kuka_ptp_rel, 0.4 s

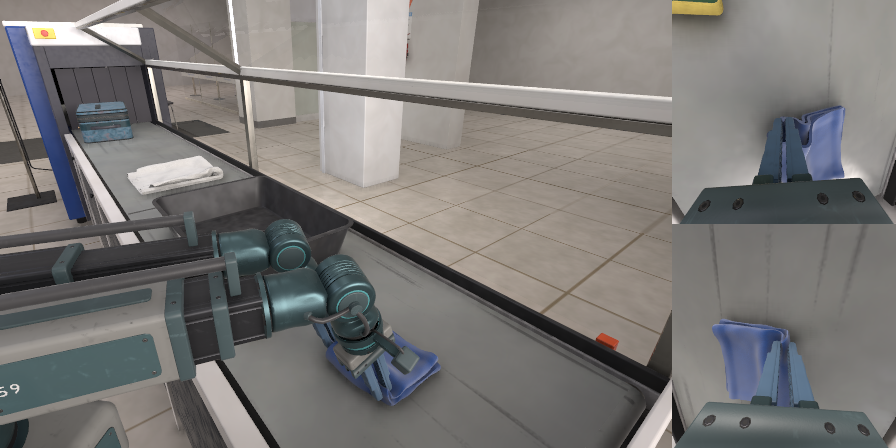R joints 62 23 20 6 -72 -108, 309 -618 29, 22 -23 -95, -67 67 -32, 10. L joints -64 150 153 -6 -72 -70, 408 -522 30, 23 -24 -94, 67 -67 33, 4. Torso joints 517. Camera -139 -611 529, 90 13 -42, 13 -99 -1

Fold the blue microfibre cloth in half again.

R: PTP_REL {A1 1.02, A2 -8.8, A3 -8.8, A4 6.58, A5 14.51, A6 -3.93}
R: GRIP(7.2)
L: PTP_REL {A1 -0.62, A2 -8.1, A3 -8.2, A4 -6.83, A5 14.37, A6 3.67}
L: GRIP(4.2)
